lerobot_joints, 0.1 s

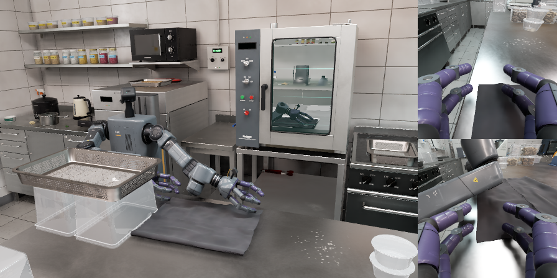R joints 81 -22 -85 61 94 -18 74, 547 589 50, 5 97 -26, 100 -5 0, 57, tips 22 -38 176, 22 38 176, -22 38 176, -22 -38 176. L joints 30 56 2 62 -15 -78 159, 521 985 50, -6 91 -40, 100 7 0, 57, tips 22 38 176, 22 -38 176, -22 -38 176, -22 39 176. Torso joints 460. Camera 1787 1348 705, -88 -40 -27, -41 91 -3
{"right_j1.pos": 80.9, "right_j2.pos": -21.8, "right_j3.pos": -85.4, "right_j4.pos": 61.0, "right_j5.pos": 94.4, "right_j6.pos": -18.4, "right_j7.pos": 73.8, "right_grip.pos": 38, "right_thumb_x.pos": 22.1, "right_thumb_y.pos": -38.0, "right_thumb_z.pos": 175.9, "right_index_x.pos": 22.1, "right_index_y.pos": 38.4, "right_index_z.pos": 176.2, "right_middle_x.pos": -22.1, "right_middle_y.pos": 38.3, "right_middle_z.pos": 175.9, "right_ring_x.pos": -22.1, "right_ring_y.pos": -38.3, "right_ring_z.pos": 175.8, "left_j1.pos": 30.3, "left_j2.pos": 56.1, "left_j3.pos": 2.0, "left_j4.pos": 62.4, "left_j5.pos": -15.2, "left_j6.pos": -77.8, "left_j7.pos": 158.5, "left_grip.pos": 38, "left_thumb_x.pos": 22.1, "left_thumb_y.pos": 38.2, "left_thumb_z.pos": 176.0, "left_index_x.pos": 22.1, "left_index_y.pos": -38.4, "left_index_z.pos": 175.9, "left_middle_x.pos": -22.1, "left_middle_y.pos": -38.3, "left_middle_z.pos": 175.7, "left_ring_x.pos": -22.1, "left_ring_y.pos": 38.5, "left_ring_z.pos": 175.7, "t1.pos": 459.7}

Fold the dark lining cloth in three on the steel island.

{"right_j1.pos": 79.3, "right_j2.pos": -22.4, "right_j3.pos": -85.6, "right_j4.pos": 60.2, "right_j5.pos": 94.2, "right_j6.pos": -17.8, "right_j7.pos": 72.6, "right_grip.pos": 38, "right_thumb_x.pos": 22.1, "right_thumb_y.pos": -38.2, "right_thumb_z.pos": 175.9, "right_index_x.pos": 22.1, "right_index_y.pos": 38.6, "right_index_z.pos": 176.2, "right_middle_x.pos": -22.1, "right_middle_y.pos": 37.7, "right_middle_z.pos": 176.0, "right_ring_x.pos": -22.1, "right_ring_y.pos": -38.6, "right_ring_z.pos": 175.9, "left_j1.pos": 29.1, "left_j2.pos": 55.6, "left_j3.pos": 2.5, "left_j4.pos": 62.0, "left_j5.pos": -15.7, "left_j6.pos": -76.8, "left_j7.pos": 159.5, "left_grip.pos": 38, "left_thumb_x.pos": 22.1, "left_thumb_y.pos": 38.4, "left_thumb_z.pos": 176.0, "left_index_x.pos": 22.1, "left_index_y.pos": -38.1, "left_index_z.pos": 175.8, "left_middle_x.pos": -22.1, "left_middle_y.pos": -38.1, "left_middle_z.pos": 175.8, "left_ring_x.pos": -22.1, "left_ring_y.pos": 38.1, "left_ring_z.pos": 175.7, "t1.pos": 459.7}
